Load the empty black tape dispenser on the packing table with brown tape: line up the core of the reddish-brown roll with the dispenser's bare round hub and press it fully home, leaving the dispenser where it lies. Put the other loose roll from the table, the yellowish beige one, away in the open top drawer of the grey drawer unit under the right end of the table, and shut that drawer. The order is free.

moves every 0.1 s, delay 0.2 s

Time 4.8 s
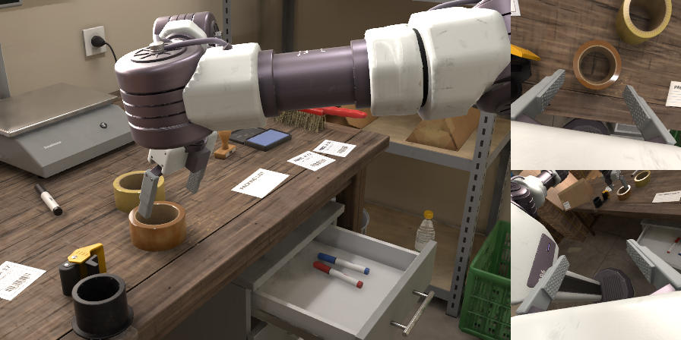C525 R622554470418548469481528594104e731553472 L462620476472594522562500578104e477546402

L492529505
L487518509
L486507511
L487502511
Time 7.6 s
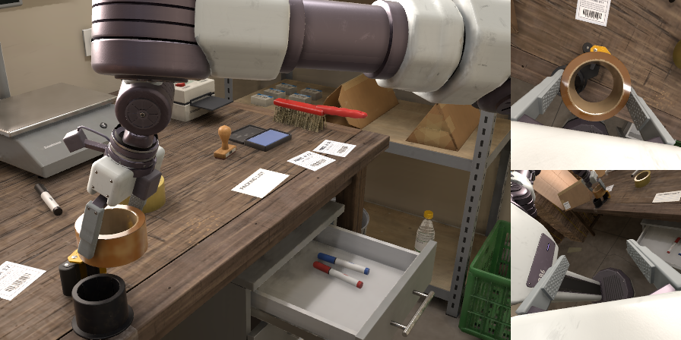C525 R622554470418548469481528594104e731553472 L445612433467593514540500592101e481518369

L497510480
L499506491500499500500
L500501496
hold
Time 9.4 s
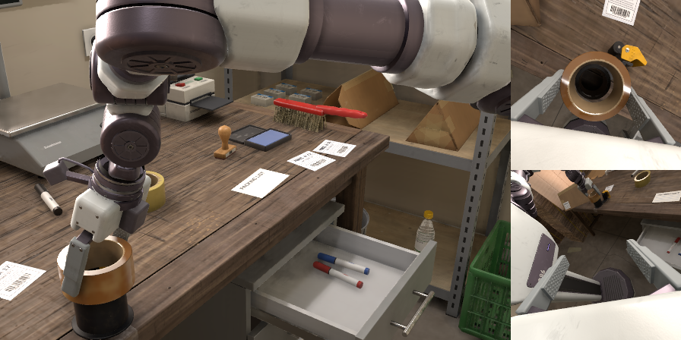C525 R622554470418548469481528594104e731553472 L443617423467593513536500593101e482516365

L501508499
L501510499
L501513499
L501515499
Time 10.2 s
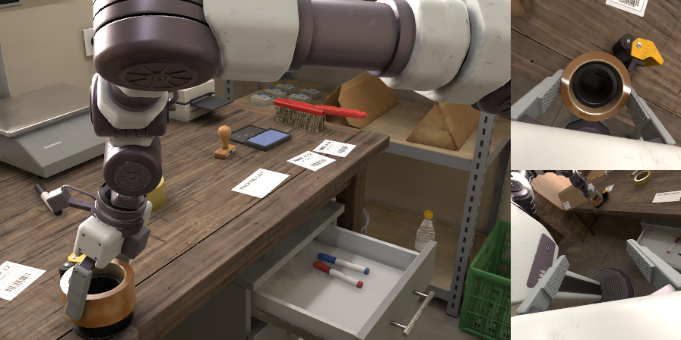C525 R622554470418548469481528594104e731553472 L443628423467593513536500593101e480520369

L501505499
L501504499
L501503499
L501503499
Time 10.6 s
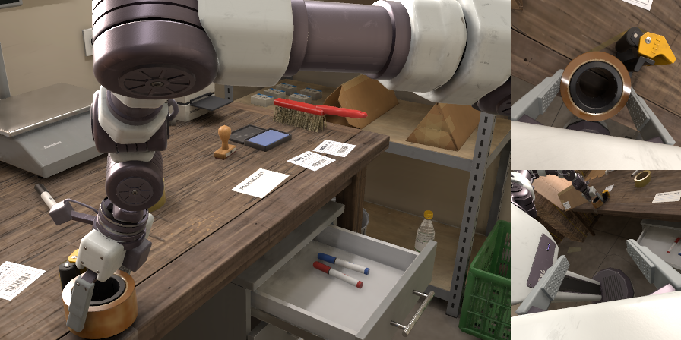C525 R622554470418548469481528594104e731553472 L443632423467593513536500593101e480522370

hold
hold
L501503500
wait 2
L501501500
L501499500500500500514
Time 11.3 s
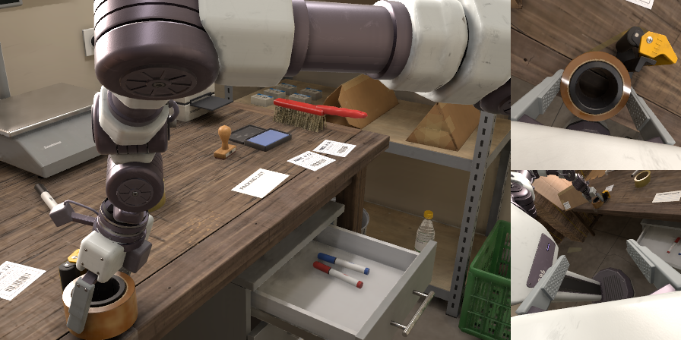C525 R622555470418548469481528594104e731553472 L443632423467594513536500593101e480522370

hold
L501498499
L504491498
L507482497
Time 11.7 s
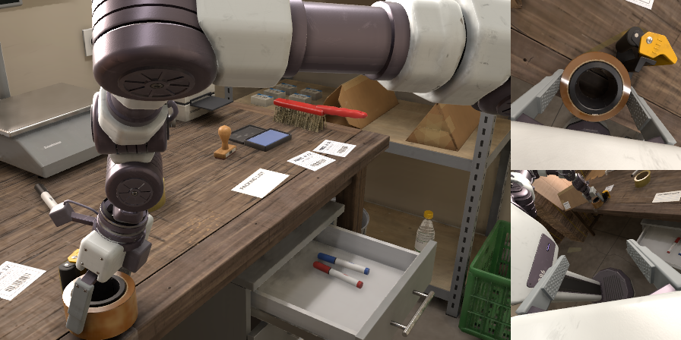C525 R622554470418548469481528594104e731553472 L443632423467594513536500593104e480522370

L509474496
L511469497
L511468505501501500500e505492490
L510471516501503500500
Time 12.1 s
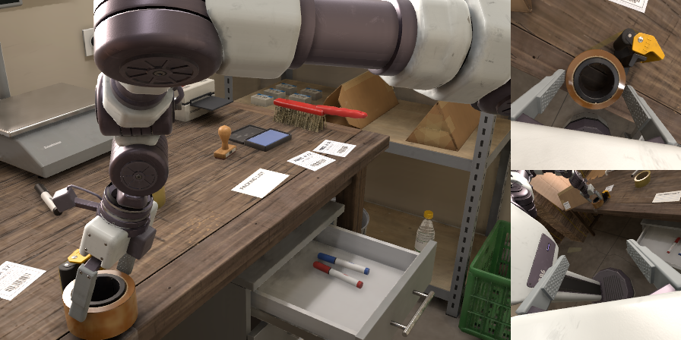C525 R622554470418548469481528594104e731553472 L446622422467593513536500593104e482517366

L506481533500505501500
L502491547500506501500
L500496556500507501500
L500497556500507501500
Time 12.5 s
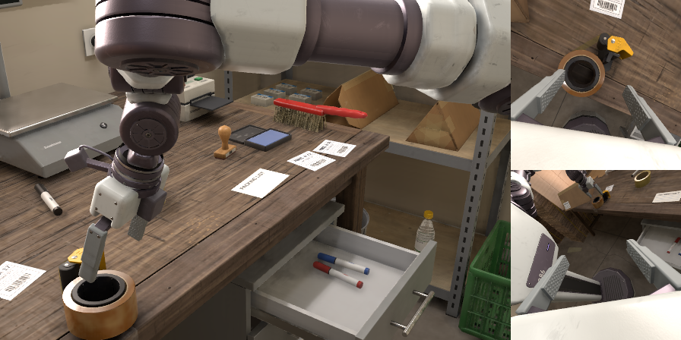C525 R622554469418548469481528594104e731553472 L448614434467593516542500591104e480520370

L501498555501507501500
L501499554501507501500
L501501555501508501500
L501502556501508501500
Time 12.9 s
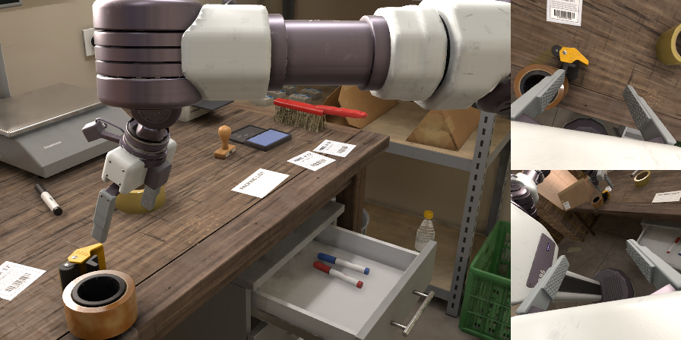C525 R622554470418548469481528594104e731553472 L448614457468593519551500586104e476533386

L501504555501507502500
L501504555501507502500
L501504554501507502500
L501504554501507502500e511511549
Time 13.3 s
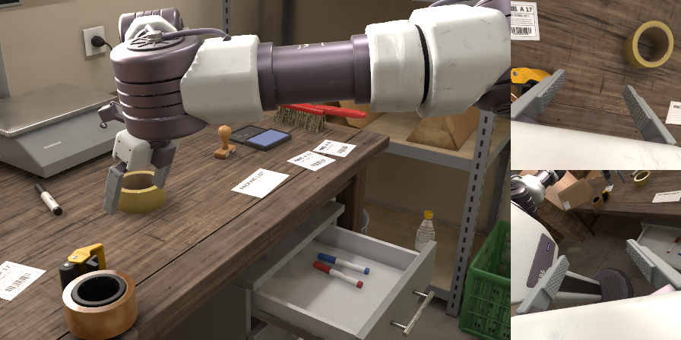C525 R622555470418548469481528594104e731553472 L448616481470592524560499580104e477545405

L501505552501507502500e514509550
L500503547501506502500e515506544
L500502535501504501500
L499500522501503501500
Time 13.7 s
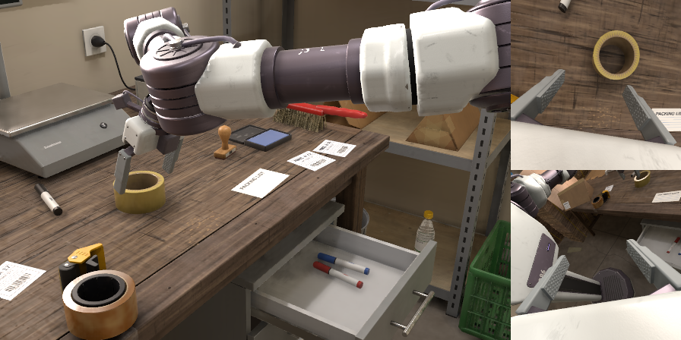C525 R622554470418548469481528594104e731553472 L448618502471592527568500573104e482549425

L499499510
L500499503
hold
hold
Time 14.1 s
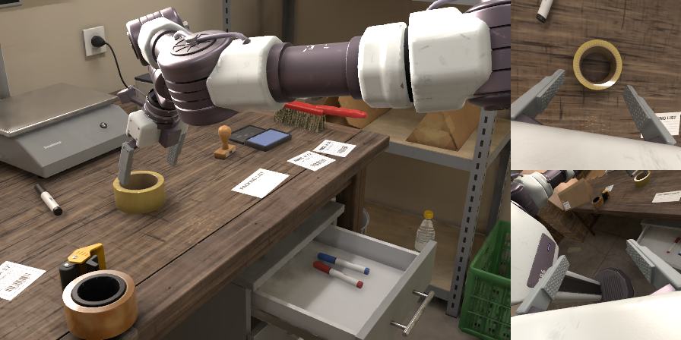C525 R622554470418548469481528594104e731553472 L448618509471592528570500572104e484549431

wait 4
L501499498
hold
hold
hold
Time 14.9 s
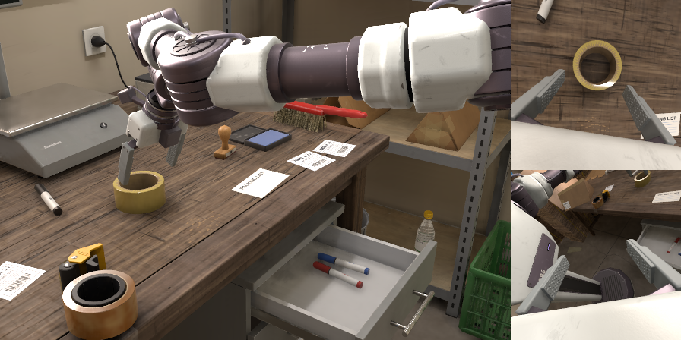C525 R622554470418548469481528594104e731553472 L448619508471591529570500572104e484549430

L500507500
L499517501
L498527503
L496530505
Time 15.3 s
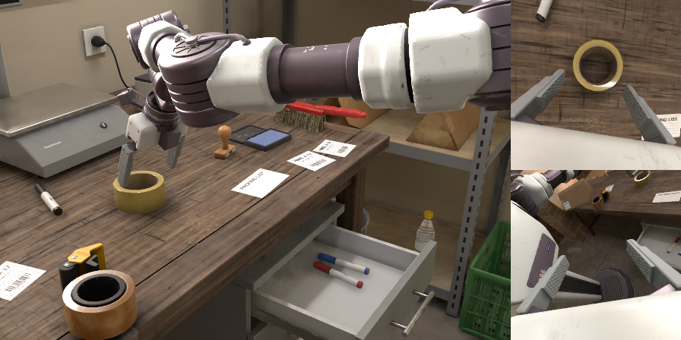C525 R622554470418548469481528594104e731553472 L447622509471591528570500572104e485551431

L492524509500500501500
L489513512
L488504513
L489501511
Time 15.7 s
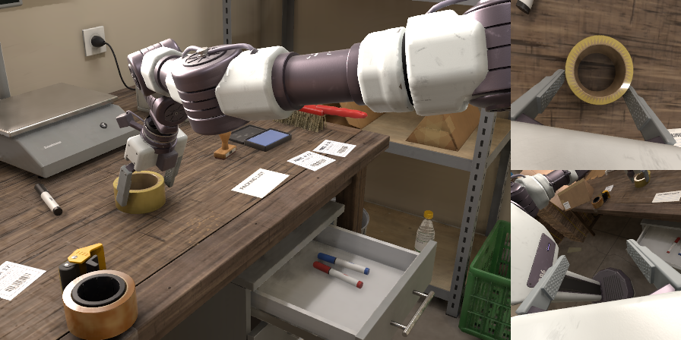C525 R622554470418548469481528594104e731553472 L444632513471591528570500572104e489554438

L494498506
hold
hold
L501498498500500500481
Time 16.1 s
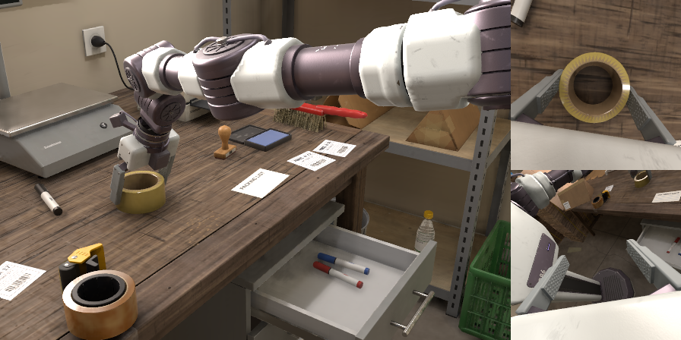C525 R622555470418548469481528594104e731553472 L441633516471591528570500572104e493553445

hold
hold
hold
hold
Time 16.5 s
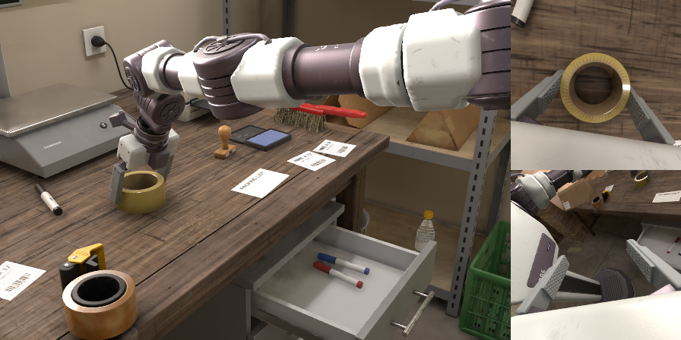C525 R622554470418548469481528594104e731553472 L440633516471591528570500572102e494553445

hold
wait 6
L505490498500501500500
L509480498500503500500
L516467497501506500500
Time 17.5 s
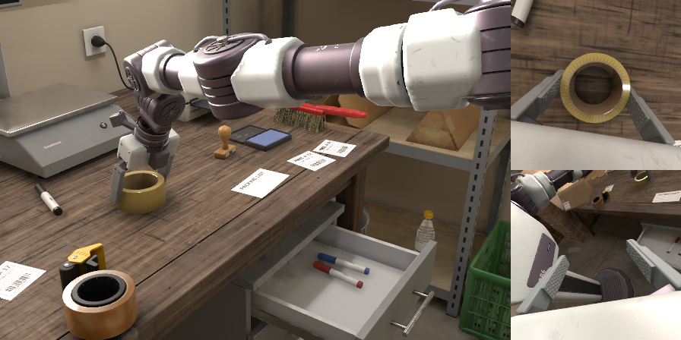C525 R622554470418548469481528594104e731553472 L441633516471591528570500572101e493553444

L525460497501508500500
L538464497500509500500
L550475497500510500500
L557487497500510500500
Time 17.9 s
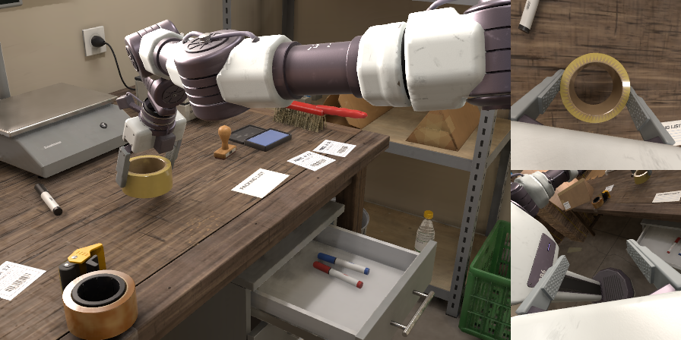C525 R622554469418548469481528594104e731553472 L448620515473591532576500565101e486549435

L559495497500510499500
L559498497499510499500e499497499
L560499496499509499500e499488503
L560499496500509499500e500485506
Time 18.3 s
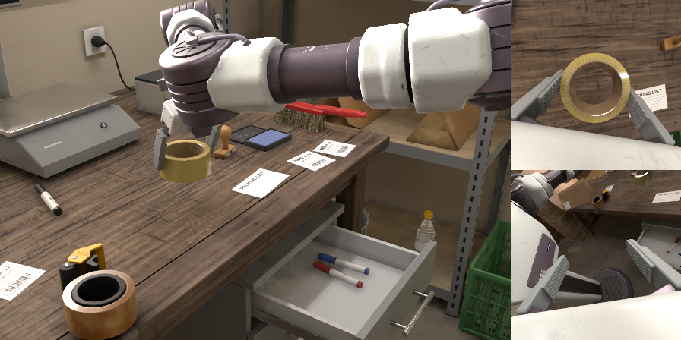C525 R622554470418548469481528594104e731553472 L468615515476591535583500556101e484550430

L561499496500509499500e503486511
L560499496500510499500e505486514
L561499496500510500500e507482519
L560500496500510500500e510481523
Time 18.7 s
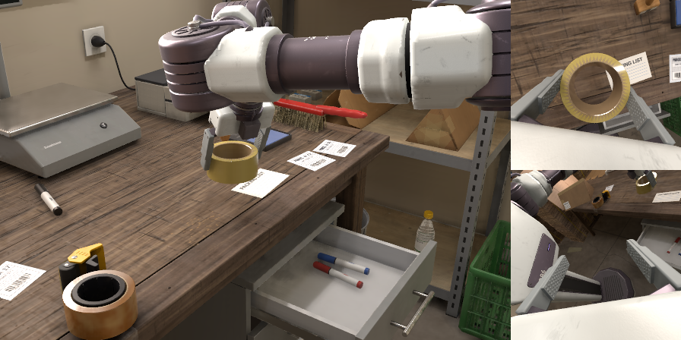C525 R622554470418548469481528594104e731553472 L494615513482591538590500543101e484543433

L560499496499509500500e513481528
L559499495499509499500e516483529
L559501495500509499500e519484531
L556508495500509500500e522495532
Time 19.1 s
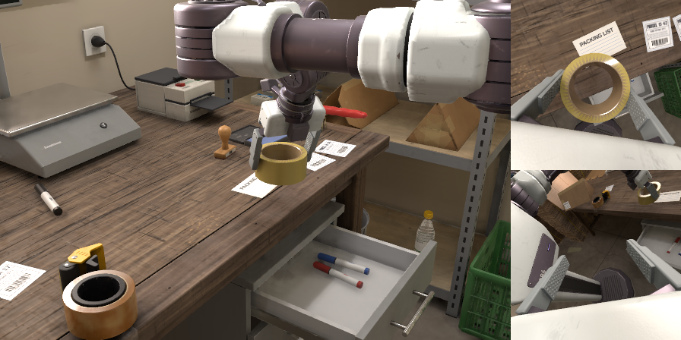C525 R622554470418548469481528594104e731552472 L519615512487591539595500531101e489536443

L551516496500508500500e524507530
L540530497499506500500e522519525
L528541497500504499500e516527515
L514548498500503499500e509536504
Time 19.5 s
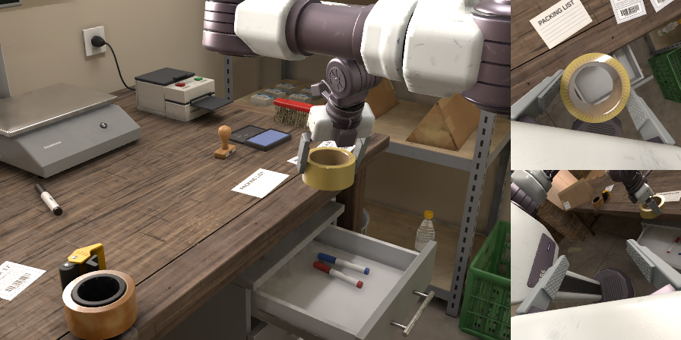C525 R623554470418548469481528594104e731553472 L541620510492591541598500519101e499537455

L505550498e505540497
L500551498501500500500e504537495
L499551498
L499551499
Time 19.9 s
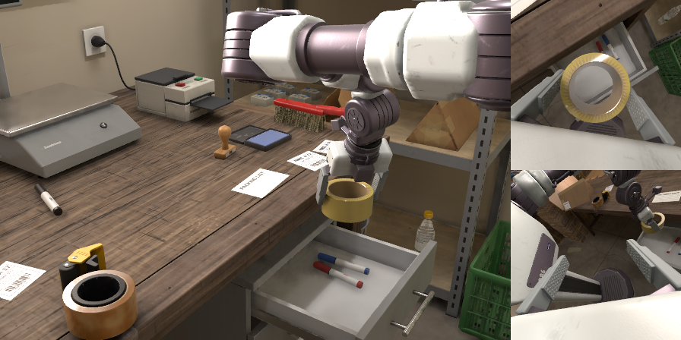C525 R622555470418548469481528594104e731553472 L547640510494591540599500516101e502552456

L498551499
L498552499
L498551499
L499550499
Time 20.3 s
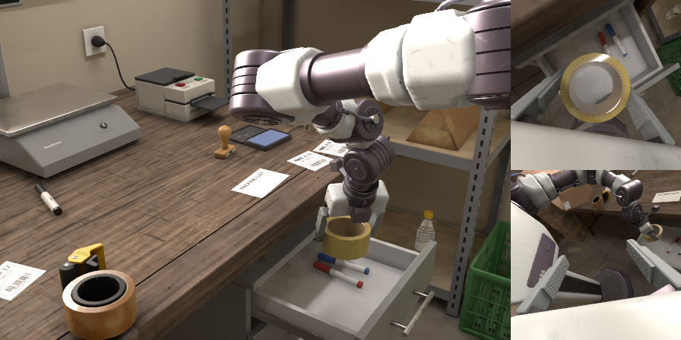C525 R623555470418548469481528594104e731553472 L547662510493591540599500516101e505565454

L498550499
L498549499
L498546499e523526500
L499536499
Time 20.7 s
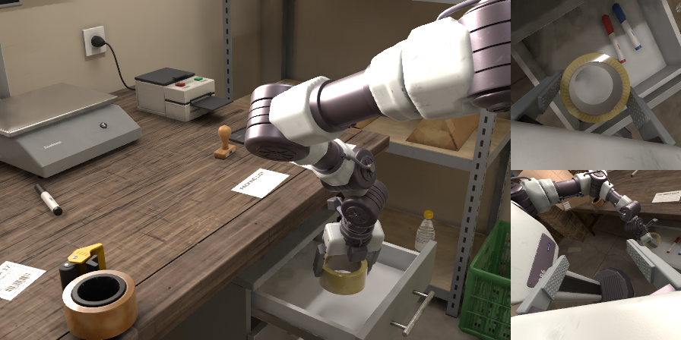C525 R622554470418548469481528594104e731553472 L547684510493591540599500516101e513578452

L499522500
L498511499
hold
hold
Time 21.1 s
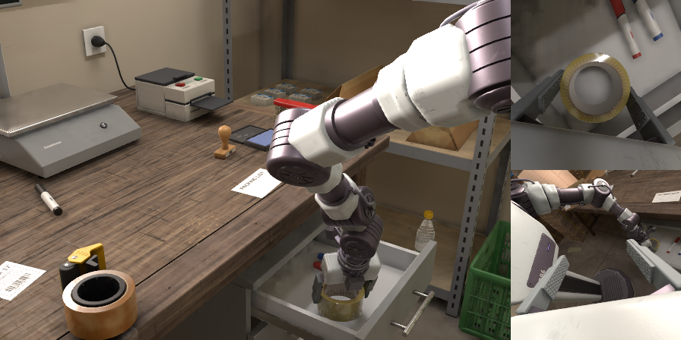C525 R622555470418548469481528594104e731553472 L547697510494591541599500516101e519584452

hold
hold
hold
L498499501
hold
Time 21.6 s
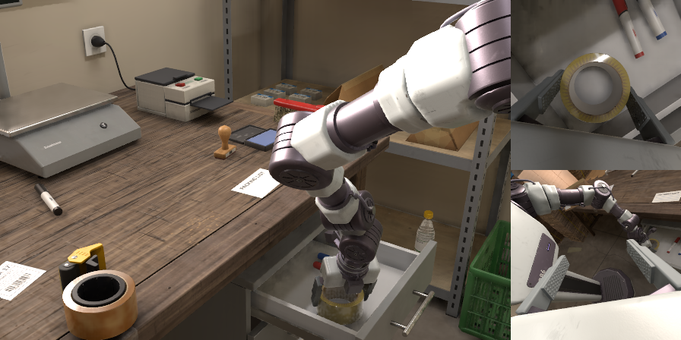C525 R622555470418548469481528594104e731553472 L546698510493591541599500516101e519584452

hold
L500499499
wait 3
L500501500
L500503500
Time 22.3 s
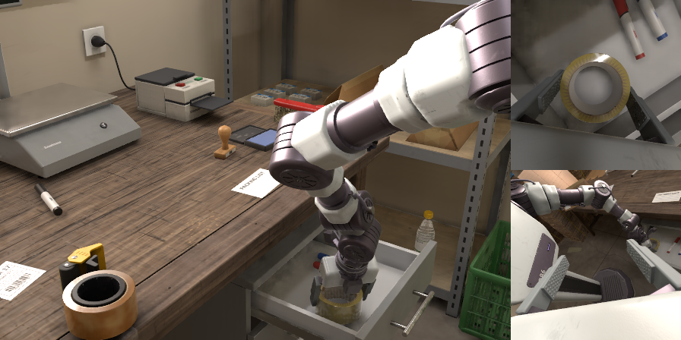C525 R622555470418548469481528594104e731553472 L546698510493591541599500516101e519584452

L500504499
L500504499
L500505499
L500505499
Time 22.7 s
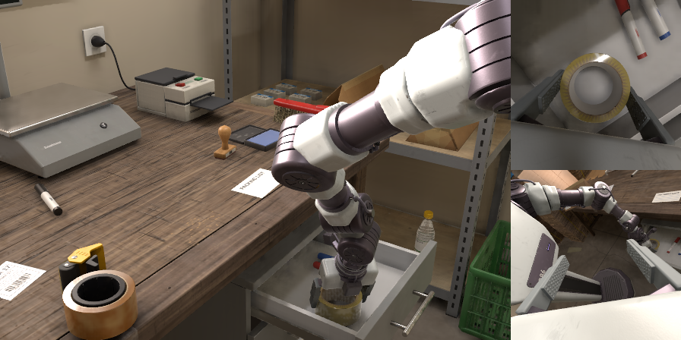C525 R622555470418548469481528594104e731553472 L546700510493591541599500516101e520585452

L500499499
hold
hold
hold
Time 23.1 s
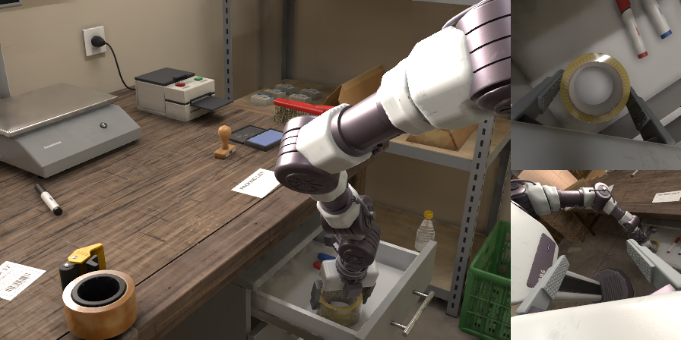C525 R623555470418548469481528594104e731553472 L546700510493591541599500516101e521586452

hold
hold
L499499499500500500514
hold
hold
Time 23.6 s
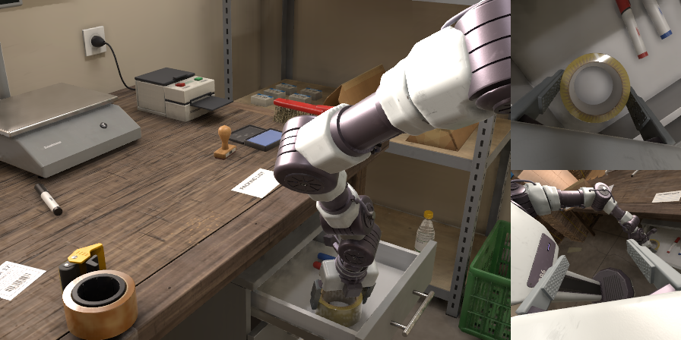C525 R623554470418548469481528594104e731553472 L546700511493591541599500516101e521586452

L500492498
L501482496
L501469494
L503461491501500500487
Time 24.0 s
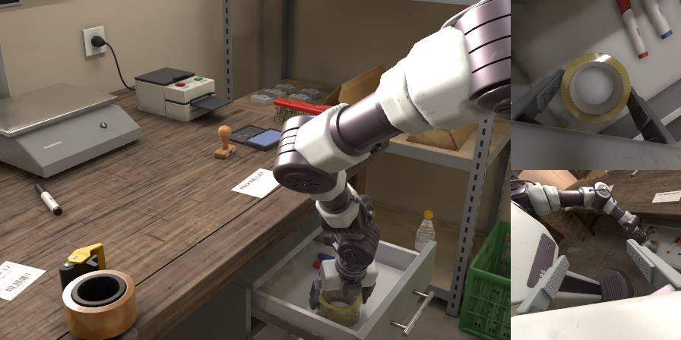C525 R623555470418548469481528594104e731553472 L546698510493591541599500516104e518584452

L511462485504498501500
L522469479507496502472
L530481475510495503500
L534490474512494504472
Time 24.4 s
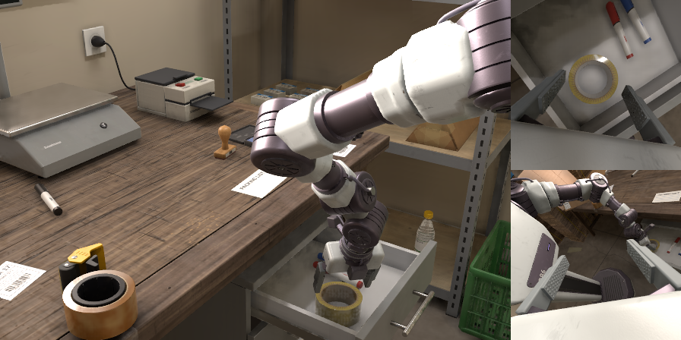C525 R622554470418548469481528594104e731553472 L549684505492589544598500518093e510578450

L536497473512494504500
L536497474512494504475
L535499474513494504500
L533501474513493504477
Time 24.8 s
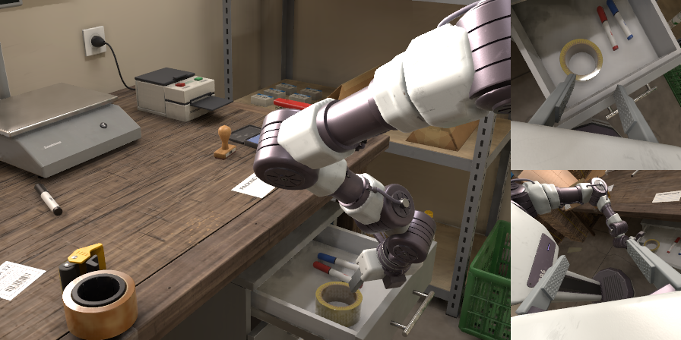C525 R623554470418548469481528594104e731553472 L563680495483581556597502526058e517585450

L525509480513493504500
L517518486513493504474
L506529494513494504500
L497536500512494504486
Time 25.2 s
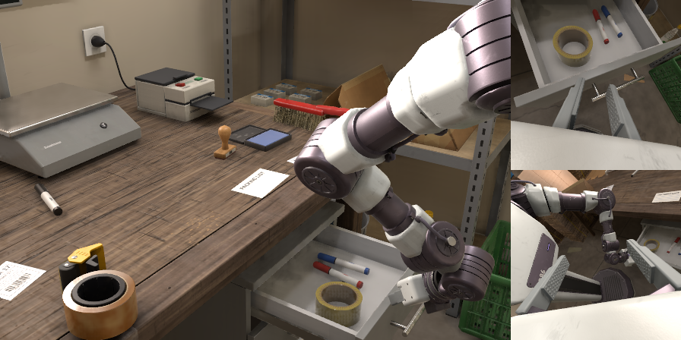C525 R623555470418548469481528594104e731553472 L575682486473568568593502536028e539592457

L490528506509496503500
L486514508504498501500
L488504506
L494501503
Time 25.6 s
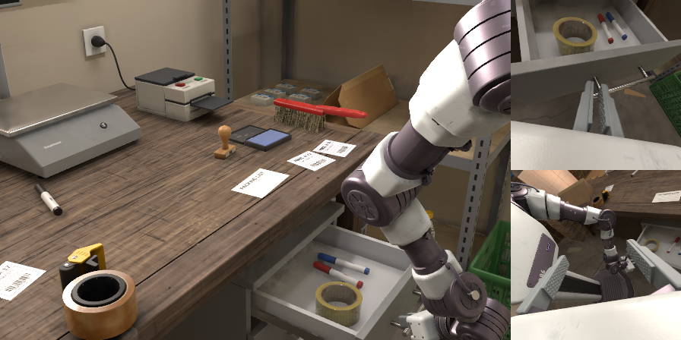C525 R623554470418548469481528594104e731553472 L573694488465556575591500542010e550600452

L499500500
hold
hold
hold
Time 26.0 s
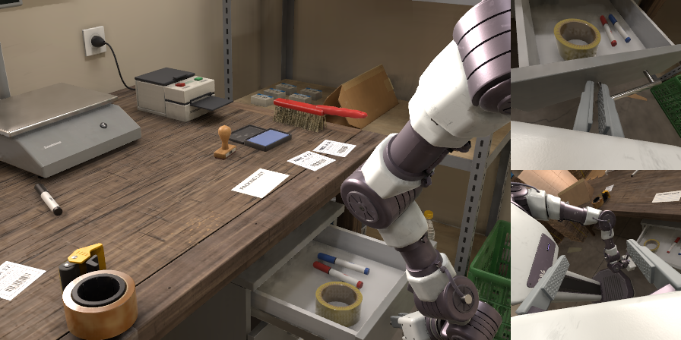C525 R623555470418548469481528594104e731553472 L571695489465556575591500542010e549600452

hold
L499500499
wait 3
L495500503
L490499507501500500500
L484499511
